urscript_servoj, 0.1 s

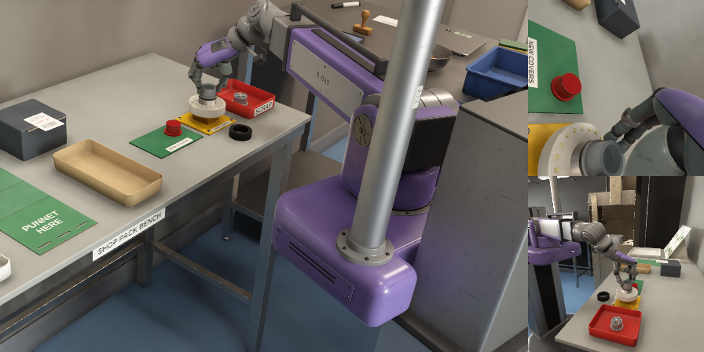R joints 13 90 62 34 -67 -87, 672 -48 95, 26 -14 -96, 49 87 0, 29, tips 15 23 122, 24 68 123, 7 66 123, -8 29 64, -17 31 56. Torso joints 653. Base. Camera -555 883 776, 63 -59 -51, -63 -77 12
servoj([0.2300, 1.5664, 0.062, 0.5938, -1.1622, -1.5167])
rq_move(176)
set_thumb([0.015, 0.023, 0.122])
set_index([0.024, 0.068, 0.123])
set_middle([0.007, 0.066, 0.123])
set_ring([-0.008, 0.029, 0.064])
set_little([-0.017, 0.031, 0.056])
set_torso([0.653])
set_base([0.000, 0.000, 0.0000])

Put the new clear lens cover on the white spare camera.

servoj([0.2295, 1.5584, 0.062, 0.5957, -1.1553, -1.5207])
rq_move(218)
set_thumb([0.017, 0.038, 0.118])
set_index([0.023, 0.061, 0.122])
set_middle([0.006, 0.059, 0.120])
set_ring([-0.009, 0.029, 0.063])
set_little([-0.016, 0.031, 0.057])
